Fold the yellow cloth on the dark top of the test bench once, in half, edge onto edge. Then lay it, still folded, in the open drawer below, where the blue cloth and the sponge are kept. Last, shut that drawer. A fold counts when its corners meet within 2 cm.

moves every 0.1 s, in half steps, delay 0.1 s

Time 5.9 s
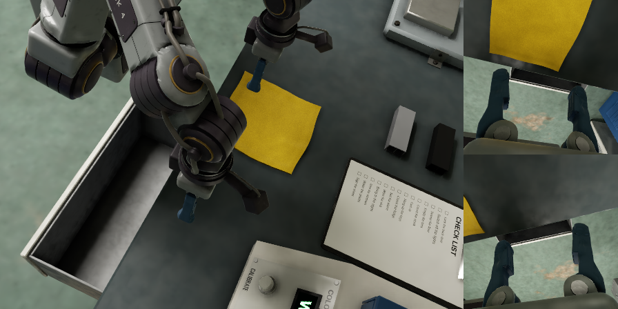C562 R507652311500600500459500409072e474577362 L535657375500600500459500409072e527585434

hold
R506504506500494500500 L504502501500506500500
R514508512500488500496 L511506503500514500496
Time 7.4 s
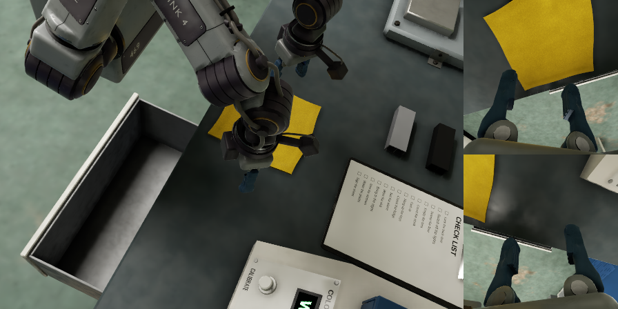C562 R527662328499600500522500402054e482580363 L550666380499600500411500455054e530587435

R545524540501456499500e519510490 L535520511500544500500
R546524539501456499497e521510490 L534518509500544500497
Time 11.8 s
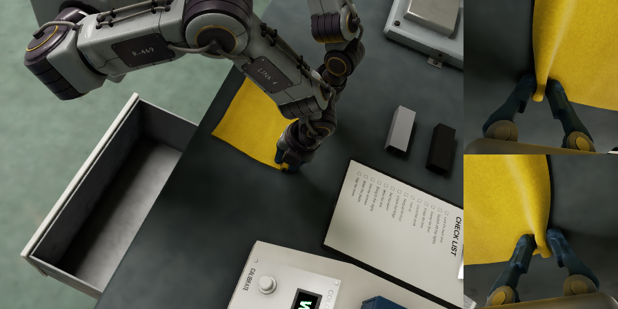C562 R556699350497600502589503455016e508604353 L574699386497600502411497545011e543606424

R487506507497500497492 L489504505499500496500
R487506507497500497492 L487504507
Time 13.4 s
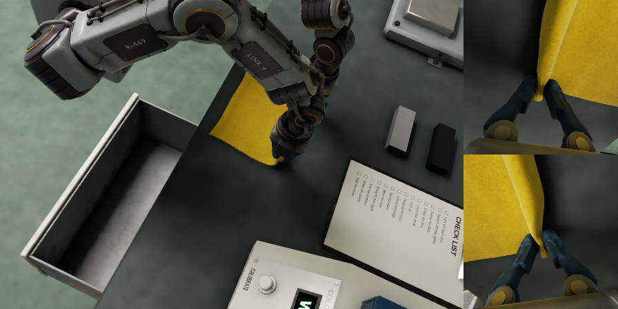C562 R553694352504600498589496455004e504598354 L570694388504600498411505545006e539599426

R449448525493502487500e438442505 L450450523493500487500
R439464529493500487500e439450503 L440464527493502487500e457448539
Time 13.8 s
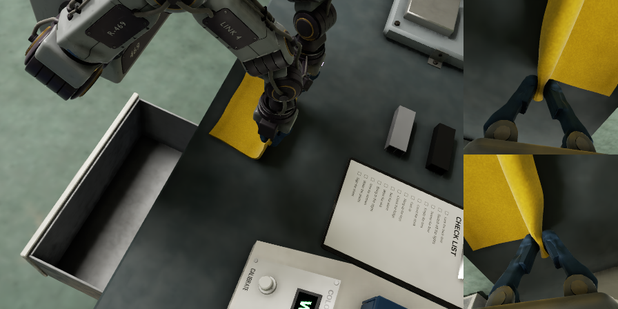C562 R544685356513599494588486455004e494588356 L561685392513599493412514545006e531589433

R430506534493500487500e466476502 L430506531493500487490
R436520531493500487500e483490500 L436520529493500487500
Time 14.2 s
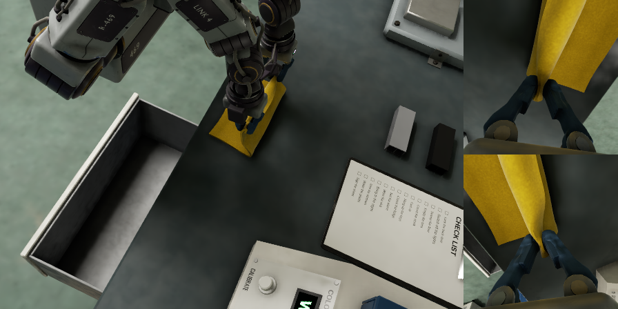C562 R532686362521597490587477456004e487583356 L550687397521597489413524544005e525583436

R469540516493500490500e528518506 L467540515496500490500e514516480
R480540511494500491500e535524508 L480540511494502491500e522522476
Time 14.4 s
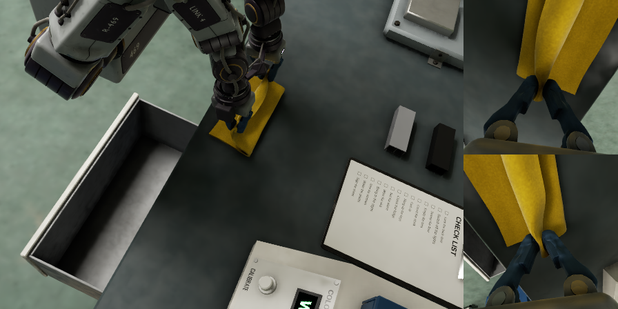C562 R528690364524596488586473457004e488584356 L546690399524596488414527543004e524584435

R487538507496500493500e537526503 L487538507494502491500e523524475
R491526503497500494500e527520499 L493524504497500494500e516518482
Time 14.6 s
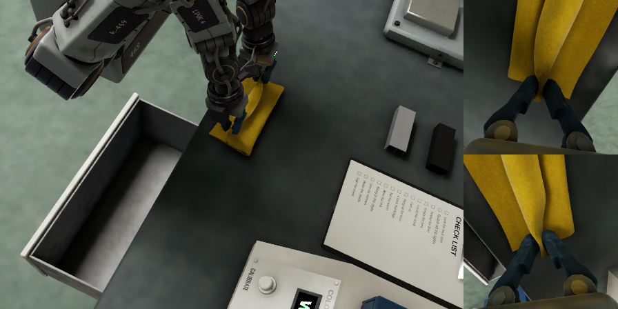C562 R527693365527595486585470457004e491586356 L544693400527595486415530543004e526585433

hold
hold
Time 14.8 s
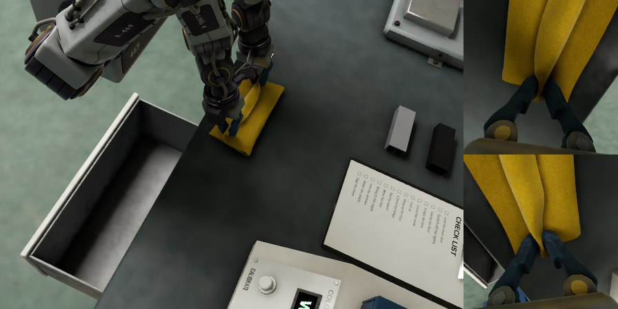C562 R526695365528595485585468457004e494588356 L544696400529595485416532543004e527587431

L500502500
hold
hold
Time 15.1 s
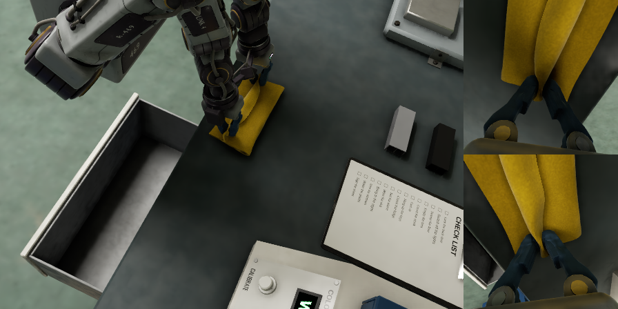C562 R526696365528595485585468457004e494588356 L544696400529595486416532543004e528588431

R500498500500500500510 L500498500500500500510
R500496500500500500527 L500496500500500500526
R500494500 L500492500
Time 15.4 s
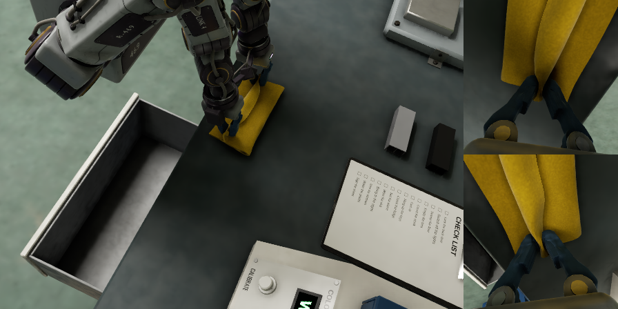C562 R526696365528595485585468457004e494588356 L544696400529595486416532543004e528588431

R500490500500500500540 L500490500500500500540
R500488500 L500486500500500500536
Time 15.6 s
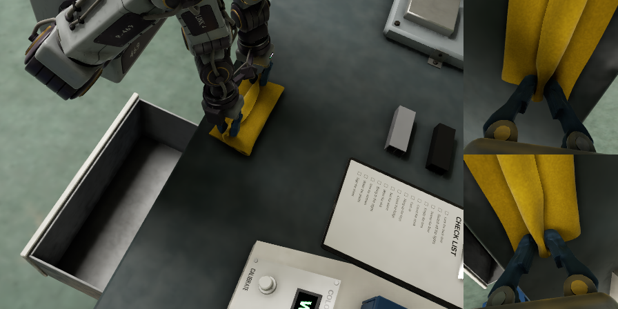C562 R526695365528595485585468457013e494588356 L544695400529595486415532543011e527587431

R500484500 L500484500
R500480500503500506500 L500480500503500506500
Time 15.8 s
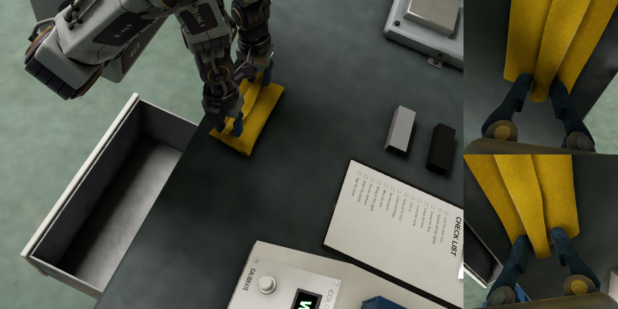C562 R526694365528595485585468457029e493587356 L544694400529595486416532543027e527587432

R500474500505500511500 L500474500505500511500
R500468500510500516500 L500468500508500517500
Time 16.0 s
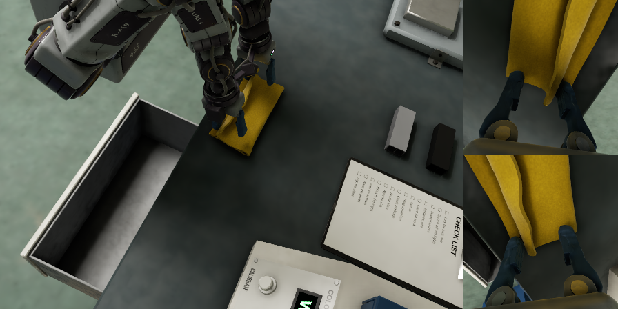C562 R526692365528595486585469457047e491586355 L543692400528595486415531543044e526586433

R497462500511500520500 L500464503510500519500
R496462499512500521500 L500462506512500521500
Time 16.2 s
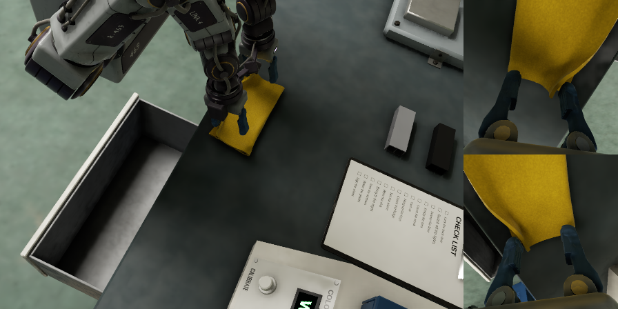C562 R526690365523596488586474456047e489585352 L543690400523596488414526544047e527584437

R492462497511500523500 L498462507511500523500
R490462496511500523500 L497462508512500524500
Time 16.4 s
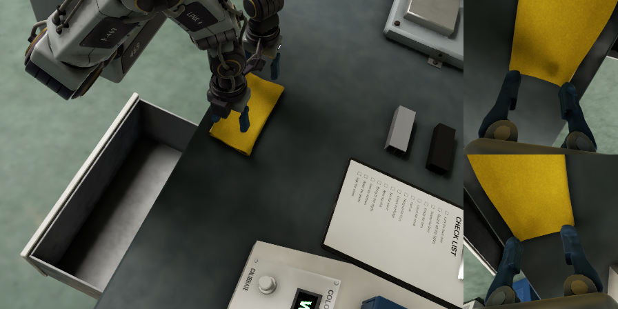C562 R525686365517598492588481456047e486583349 L543686400518598491413520544047e527583440

R490464496511500523500 L497464511511500523500
R492470497511500520500 L497470511511500520500
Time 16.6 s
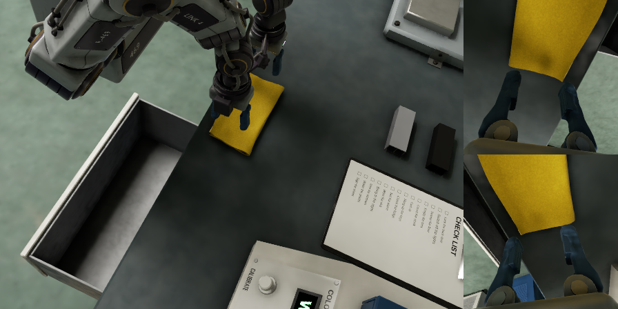C562 R524683365510599495589488455047e484583346 L543683401510599495411512545047e527582443

R494478497507500516500 L497478508508500514500
R496486499504500510500 L499486504506500509500
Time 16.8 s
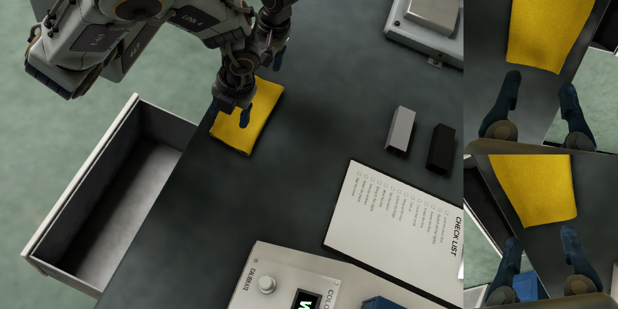C562 R524680365504600498589496455047e482582344 L543680402504600498411505545047e527582446

hold
hold
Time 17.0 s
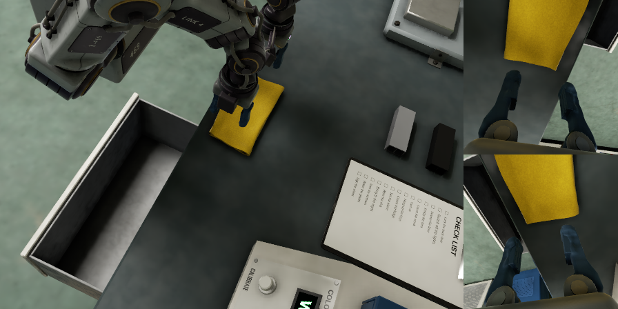C562 R523678364501600500589499455047e482582343 L543678403501600500411501545047e527582447

hold
R497516503499500496500 L496516501499500499500
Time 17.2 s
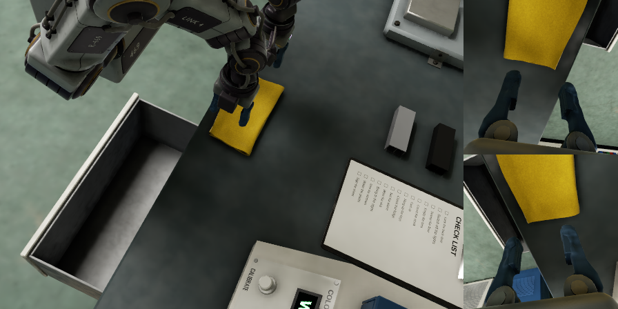C562 R523678364500600500589500455047e482582343 L543678403500600500411500545047e527581447

R496534507496500493500 L491534503497500494500
R490556513495500489500 L486556505495500489500
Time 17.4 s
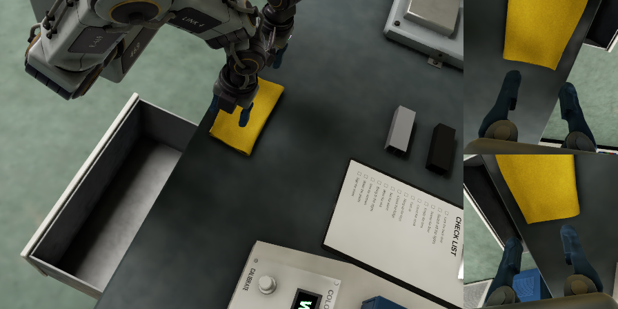C562 R523680365501600500589499455047e482582343 L542680403501600500411501545047e528582446

R488570517493500487500 L481570507492498486500
R490576515495500489500 L481576507493498487500
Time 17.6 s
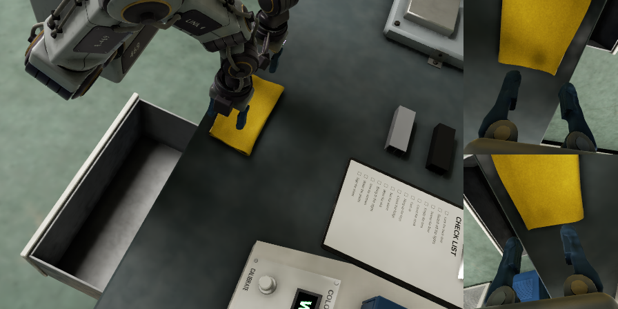C562 R522685366504600498589495455047e485583344 L541685403504600498411505545047e529583444

R493572510 L487572504
R497560506499500496500 L494560503
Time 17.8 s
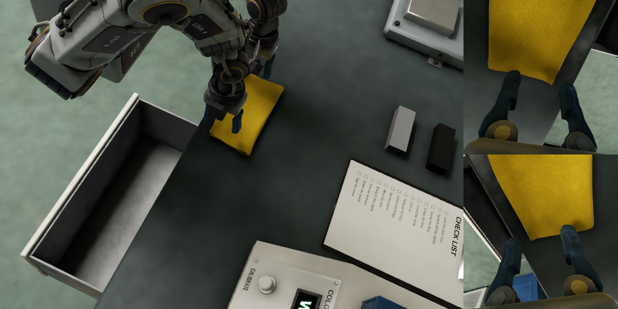C562 R521692367507600496589492455047e489586347 L539692404508600497411509544047e530585440

R499546501 L499544501
R500526500 L499526501
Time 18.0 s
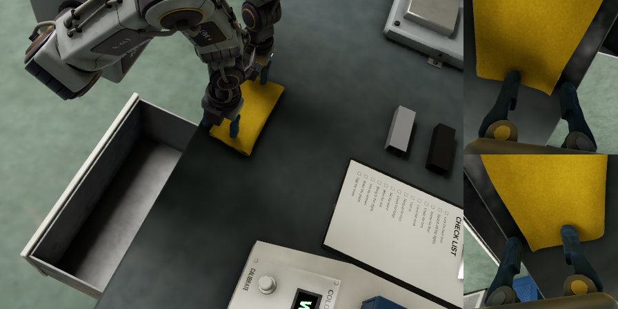C562 R521697367508600495589491455047e494589349 L539697404509600496411509544047e532588435

hold
R500504500
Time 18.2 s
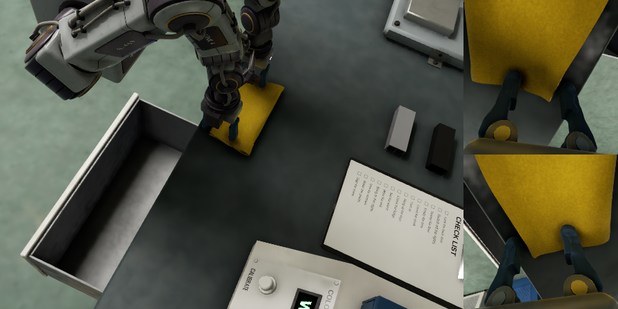C562 R521699367508600495589490455048e496591349 L539699404509600496411510544047e533590434

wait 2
R503506497501500501490 L501506499501500501491
R506506497503500503481 L506506497501500504481
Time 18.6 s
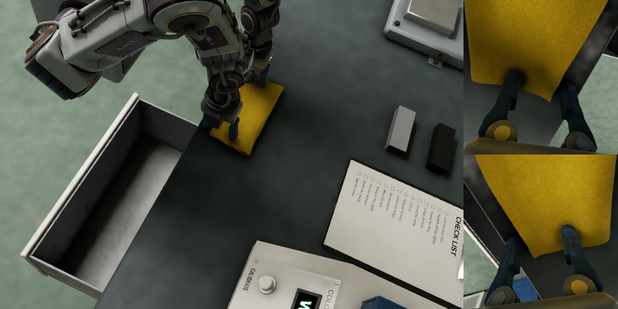C562 R521699367508600496589491455048e496591349 L539699404509600496411510544047e533590434

R509506494501500504500 L509506494501500504500
R513506493503500506474 L513506493501500504473
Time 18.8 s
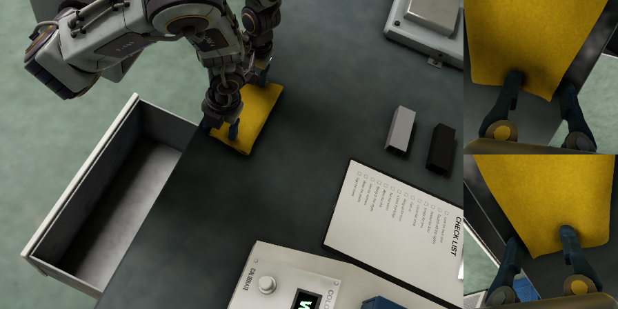C562 R521699367507600497589492455041e496591349 L540699404507600497411508544042e534590434

R509506494 L510506496503500506500
R503506497504500507490 L504506499504500507490
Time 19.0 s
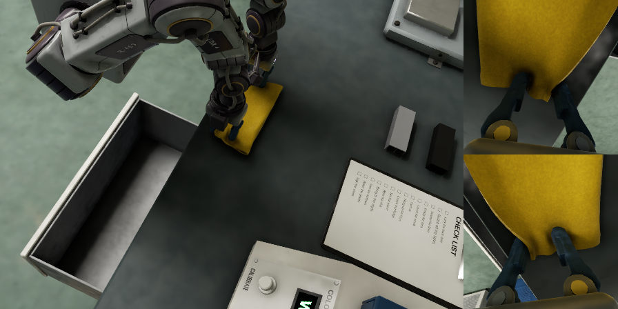C562 R524699366506600497589493455022e497591348 L541699403507600497411508544024e534590434

R503506497503498509490 L504506499506500509490
R504506496504498510491 L506506497506502509491
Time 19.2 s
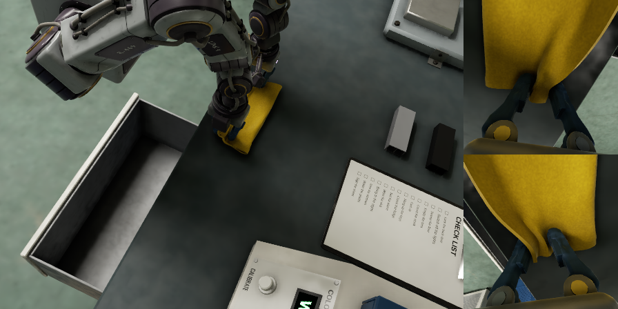C562 R524699366505600498589494455016e497591347 L542699402505600498411506544017e535591434

R507506496503500509493 L506506497503500509493
R506506497504500507495 L506506497503500509495
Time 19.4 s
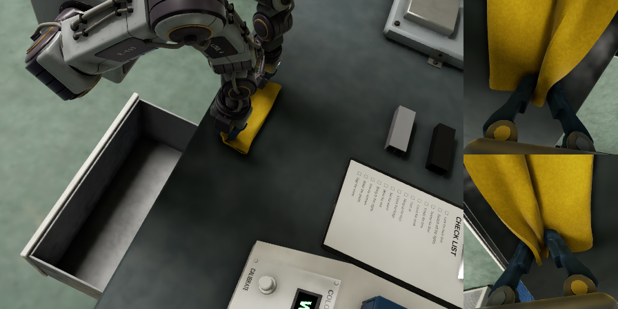C562 R525699366502600499590497456008e497592347 L543699402503600499411503545009e536591434

hold
hold
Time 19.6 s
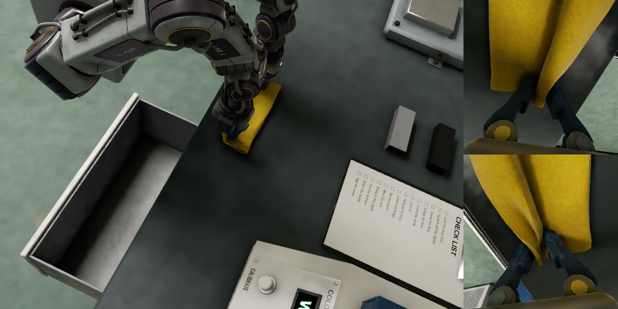C562 R525699366501600500589499455006e498592346 L543699402501600499411501545006e537592434

hold
hold
R504490496 L506490497
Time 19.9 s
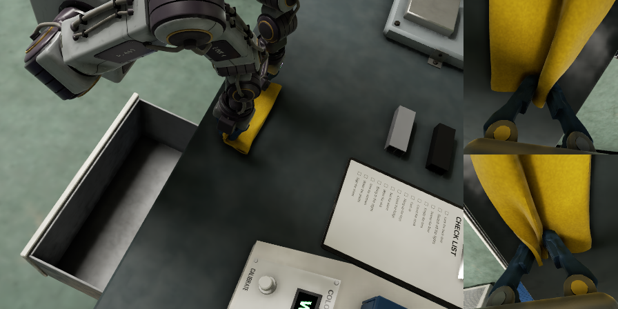C562 R525699365500600500589500455006e498593346 L543699402500600500411500545006e537592434

R510470493 L509470494
R516444493 L514444492
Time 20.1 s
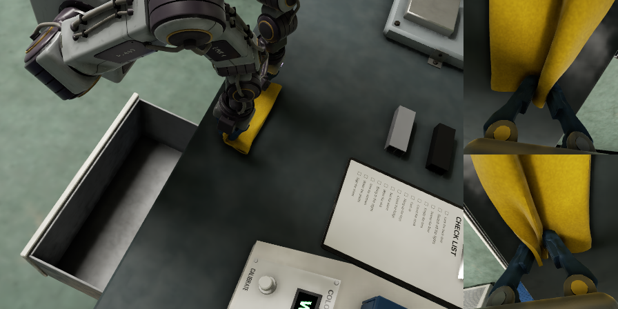C562 R526698365500600500589500455006e497592346 L544698402500600500411500545006e537592434

R519420493500498500500 L514420492500498500500
R514404497499496501500 L509404494500496500500
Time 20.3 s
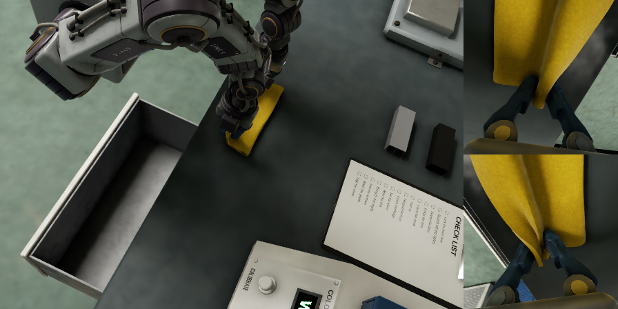C562 R527694365500600500589500455006e495590345 L545694401500600500411500545006e535590436

R510400499499494501500e439460495 L501400496
R506412500e448468495 L497414500501496501500
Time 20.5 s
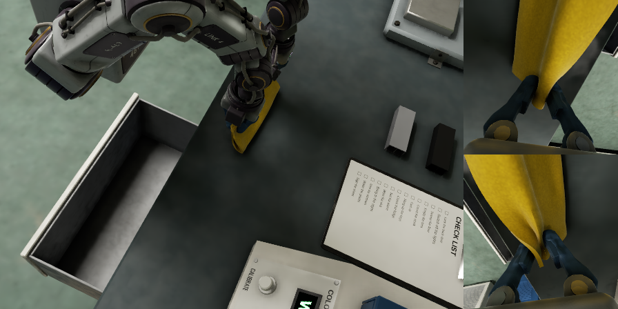C562 R528686364500600500590500456006e490586345 L546686400500600499410500544006e532586441

R501434501501496501500e460478496 L494434500501496501500
R500462500 L496462501
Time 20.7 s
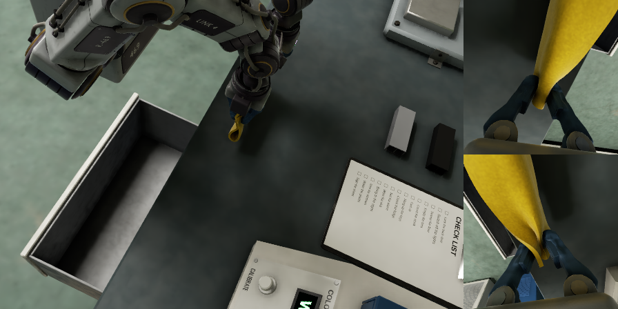C562 R529678364500600500591500458006e485583344 L546678400500600499410501543006e528582445

R499482501 L497482500
hold
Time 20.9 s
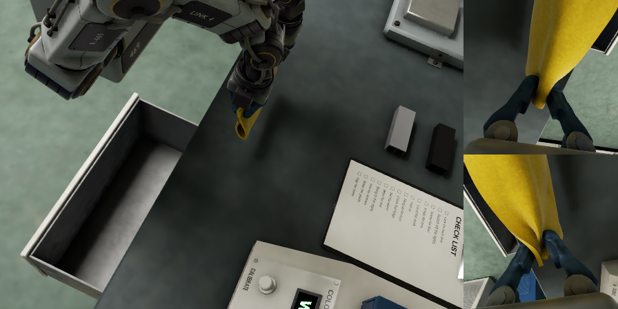C562 R529673364500600500591500458006e482582344 L545673400500600500409500542006e526581447

hold
R500500500
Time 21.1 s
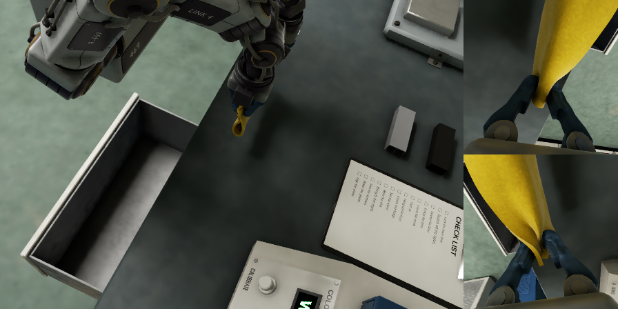C562 R529673364500600500591500458006e481582344 L545673400500600500409500542006e526580447

hold
hold
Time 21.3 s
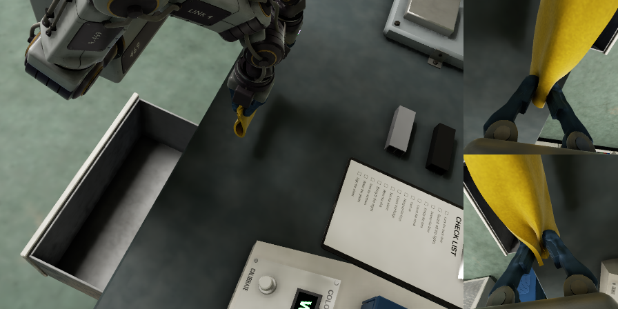C562 R529673364500600500591500458006e481582344 L545673400500600500409500542006e526580447

hold
hold
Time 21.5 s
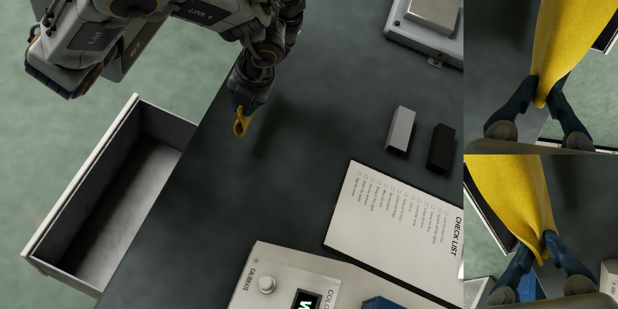C562 R529673364500600500591500458006e481582344 L545673400500600500409500542006e526580447

hold
hold
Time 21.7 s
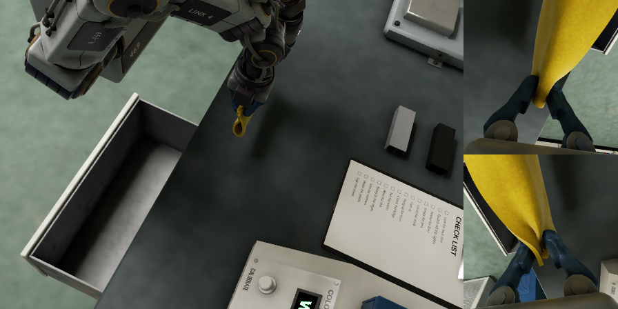C562 R529673364500600500591500458006e481582344 L545673400500600500409500542006e526580447

hold
hold
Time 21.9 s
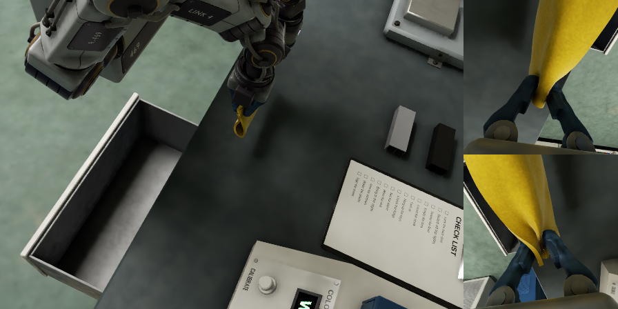C562 R529673364500600500591500458006e481582344 L545673400500600500409500542006e526580447

hold
B497498500
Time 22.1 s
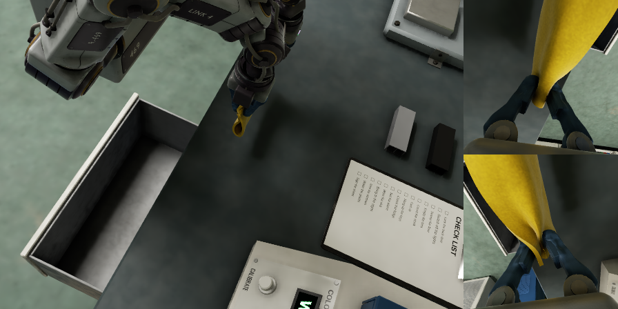C562 R529673364500600500591500458006e481582344 L545673400500600500409500542006e526580447

B491492500
B482483500
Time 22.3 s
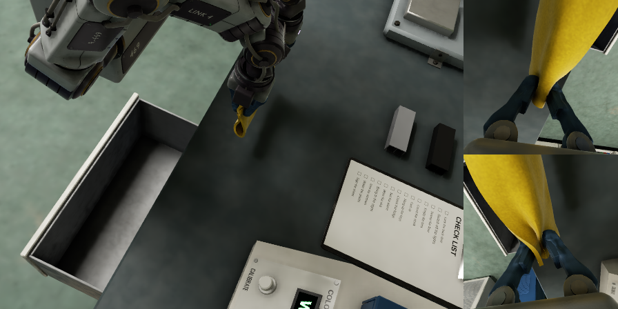C562 R529673364500600500591500458006e481582344 L545673400500600500409500542006e525580447

B473474500
B465467500
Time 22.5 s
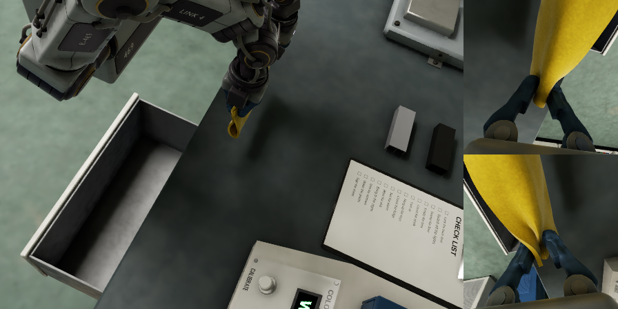C562 R524673363500600500591500458006e477582343 L541673399500600500409500542006e521580446

B459461500
B456458500
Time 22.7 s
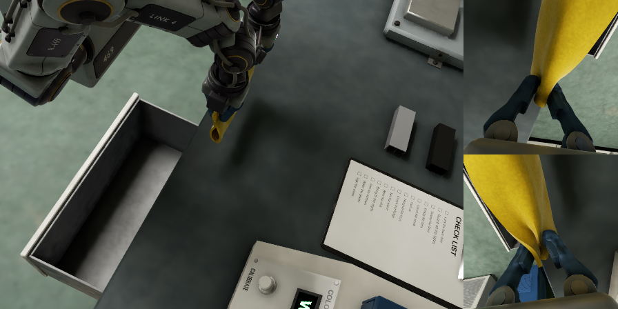C562 R515673359500600500591500458006e467582340 L531673395500600500409500542006e511580442

B455457500
B455457500
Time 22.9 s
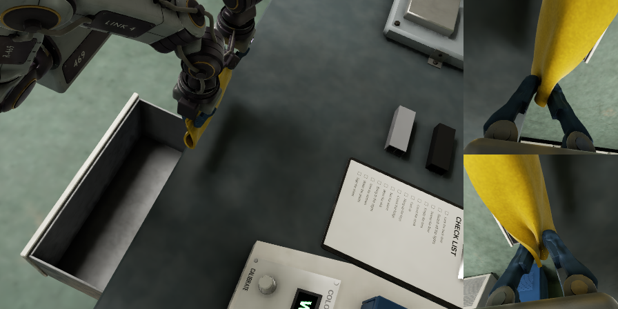C562 R502673355500600500591500458006e455582335 L518673391500600500409500542006e499580438

L501500501 B458460500
B463465500
